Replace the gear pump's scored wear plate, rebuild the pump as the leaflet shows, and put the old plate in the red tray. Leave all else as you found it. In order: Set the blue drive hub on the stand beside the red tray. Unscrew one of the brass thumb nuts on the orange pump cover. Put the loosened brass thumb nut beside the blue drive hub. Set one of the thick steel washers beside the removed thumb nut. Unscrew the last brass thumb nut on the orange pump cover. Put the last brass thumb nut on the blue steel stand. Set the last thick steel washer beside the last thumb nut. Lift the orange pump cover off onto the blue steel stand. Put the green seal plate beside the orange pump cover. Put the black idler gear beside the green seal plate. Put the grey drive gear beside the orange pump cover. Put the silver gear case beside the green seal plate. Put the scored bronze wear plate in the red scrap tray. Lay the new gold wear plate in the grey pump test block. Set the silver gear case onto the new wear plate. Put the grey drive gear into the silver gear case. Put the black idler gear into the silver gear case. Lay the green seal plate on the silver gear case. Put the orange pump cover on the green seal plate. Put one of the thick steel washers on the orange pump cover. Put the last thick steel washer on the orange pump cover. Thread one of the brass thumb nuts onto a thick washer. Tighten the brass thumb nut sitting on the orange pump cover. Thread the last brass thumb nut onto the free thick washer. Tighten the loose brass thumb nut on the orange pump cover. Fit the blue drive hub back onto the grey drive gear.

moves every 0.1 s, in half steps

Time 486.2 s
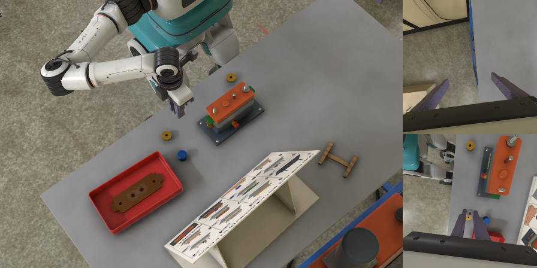C564 R464885457500600500562499422021e392837459 L630881559500600499425499434128e581811615

R533426500
R558444500
R574470496
R583490495
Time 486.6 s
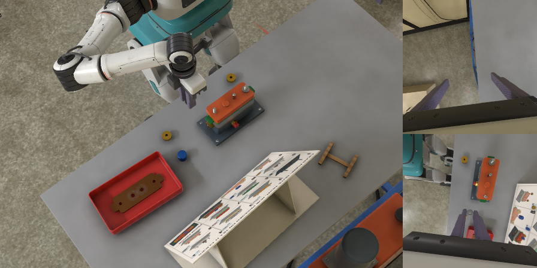C564 R475873457499600500562500422021e405829456 L630881559500600499425499434128e581811615

R577502496
R565508495e554482498
R545520497
R526528498
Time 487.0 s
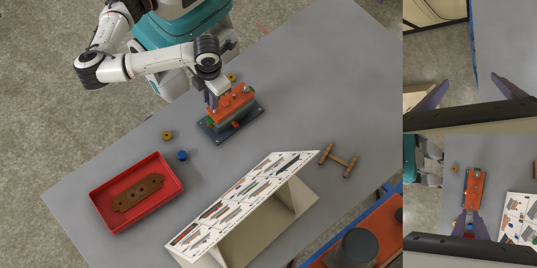C564 R490875456499600500562500422021e417825455 L630881559500600499425499434128e581811615

R511528498
R503522499
hold
hold
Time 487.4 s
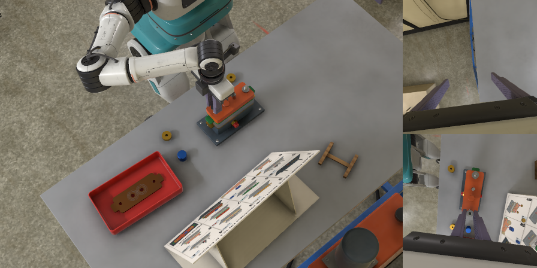C564 R491879456500600500562500422021e418827454 L630881559500600499425499434128e581811615

R500500500
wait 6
R500502500
R500504500
R500504500
R500504500
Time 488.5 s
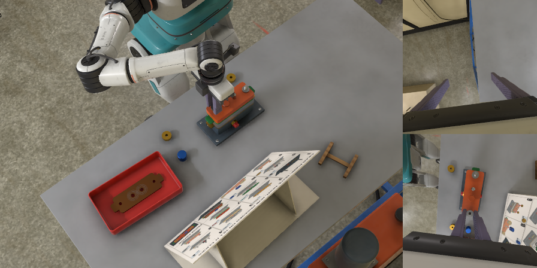C564 R491880456500600500562500422021e418827454 L630881559500600499425499434128e581811615

R500504500
R500506500
hold
R499506502
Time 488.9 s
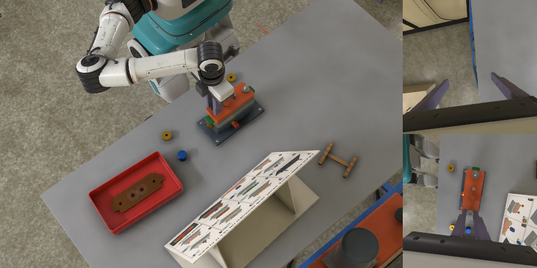C564 R491881456500600499562500422021e417828454 L630881559500600499425499434128e581811615

R499504502
R499504502
hold
R500502500
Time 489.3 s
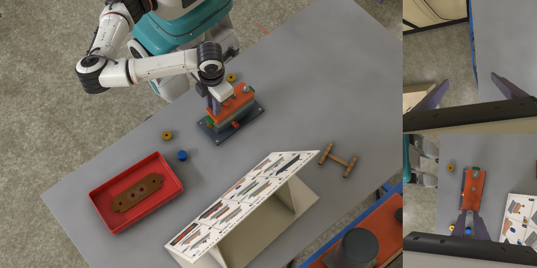C564 R491882456500600499562499422021e417828454 L630881559500600499425499434128e581811615

hold
hold
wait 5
R499504502
R499510502
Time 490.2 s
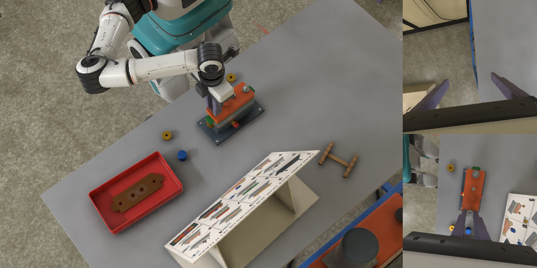C564 R491882456500600499562499422021e417828454 L630881559500600499425499434128e581811615

R499512502
R499512502
R499512502
R501512503
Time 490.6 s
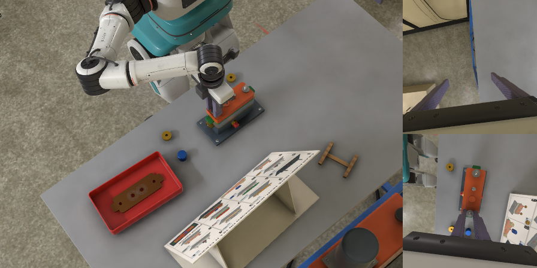C564 R491885456500600499562499422021e417829454 L630881559500600499425499434128e581811615

R501510503
R502510501
hold
hold
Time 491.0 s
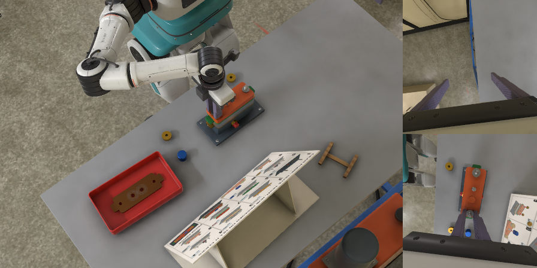C564 R491887456500600499562500422021e417830453 L630881559500600499425499434128e581811615

hold
R499500502500500500520
hold
hold
hold
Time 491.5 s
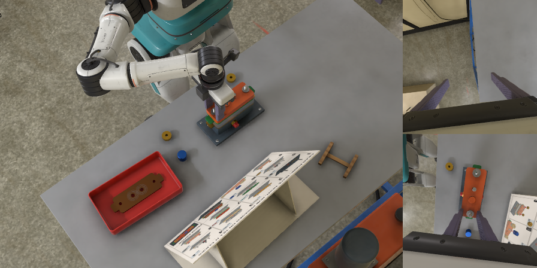C564 R491887456500600499562500422041e417830453 L630881559500600499425499434128e581811615

hold
hold
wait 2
R501482498
R499462497
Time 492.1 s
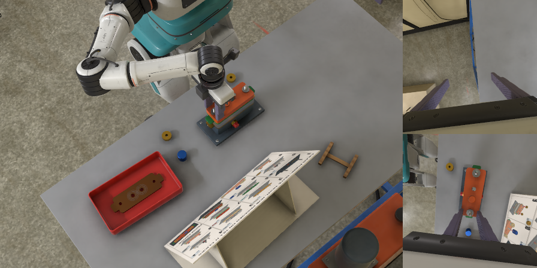C564 R491884456500600500562500422041e417830453 L630881559500600499425499434128e581811615

R489448498
R473448497
R446476491
R422508484e424518510
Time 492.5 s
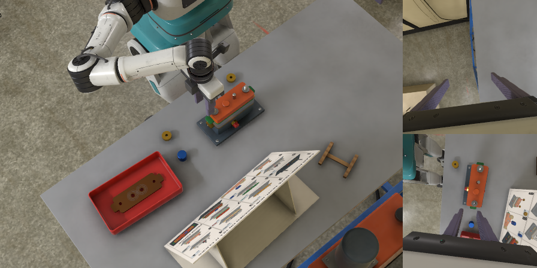C564 R482876454500600499562499422041e412828455 L630881559499600499425499434128e581811615

R411520482
R410522484
R415530484
R422540484
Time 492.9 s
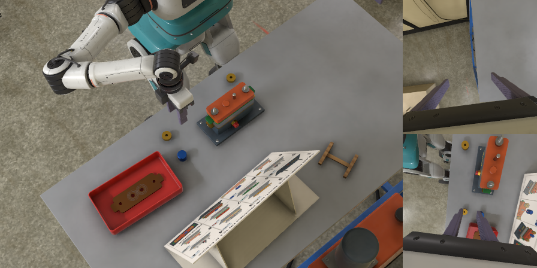C564 R463883450501600499562499422041e393836459 L630881559499600499425499434128e581811615

R437554487
R456566490
R476568496
R490564501
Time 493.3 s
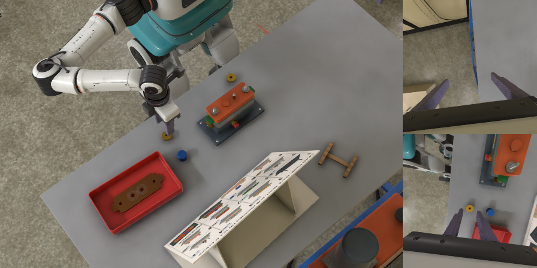C564 R454897449500600499562500422041e383845463 L630881559499600499425499434128e581811615

R496556499500500500500
R499548497
R499536497
R499526497
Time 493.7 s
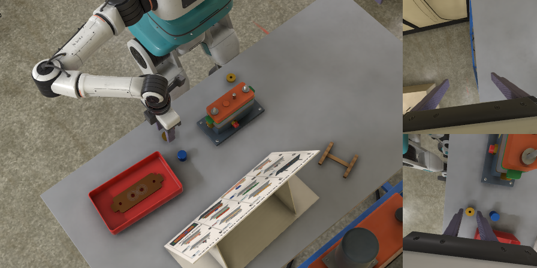C564 R454907448500600500562500422041e381848464 L630881559500600499425499434128e581811615

R500514500
hold
hold
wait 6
R500504500
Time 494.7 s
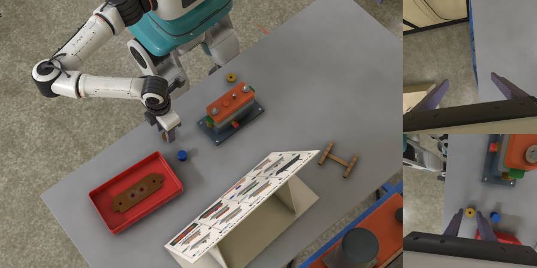C564 R454908449500600500562500422041e381848464 L630881559500600499425499434128e581811615

R499510497
R499512497
R500510500
R500510500
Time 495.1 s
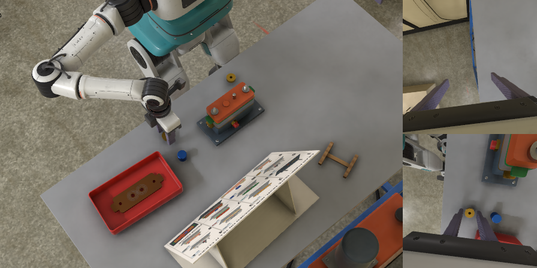C564 R454910448500600500562500422041e381849464 L630881559500600499425499434128e581811615

R500510500
R500510500
R500510500
hold
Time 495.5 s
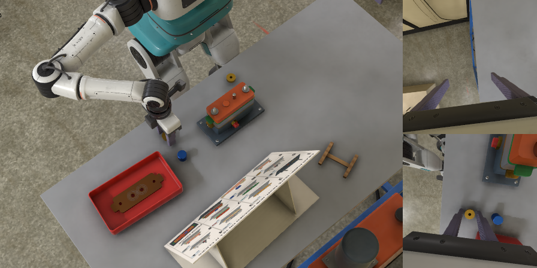C564 R454912448500600500562500422041e381849464 L630881559500600499425499434128e581811615

hold
R500500500500500500460
hold
hold
hold
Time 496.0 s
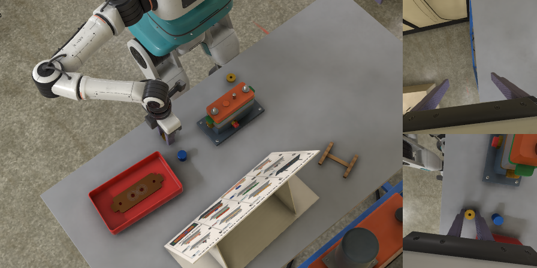C564 R454912448500600500562500422027e381849464 L630881559500600499425499434128e581811615

hold
hold
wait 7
R500480500500494500500
R500460500500488500500
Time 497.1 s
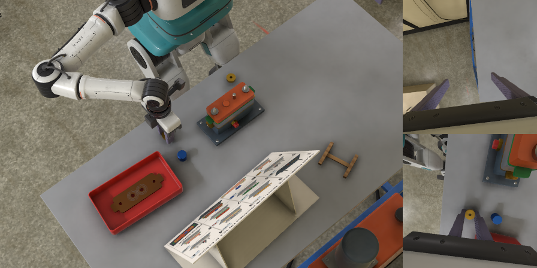C564 R454909448500600500565500424027e381849464 L630881559500600499425499434128e581811615

R500450500500478500500
R499450502500470500500e506482499
R500452500500466500500
R500456500500464500500
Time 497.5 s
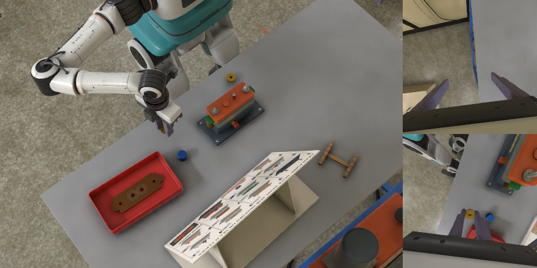C564 R454898448501600499581499441027e381846464 L630881559500600499425499434128e581811615

R500460500502464501500
R498462499501466503500
R497464501499466502500
R499466502500464500500
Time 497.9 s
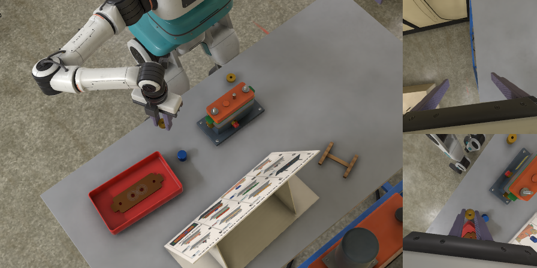C564 R453890448500600499594500465027e383844463 L630881559500600499425499434128e581811615

R502466501500464500500
R503468499500466500500
R504468501500466500500
R506468502500466500500
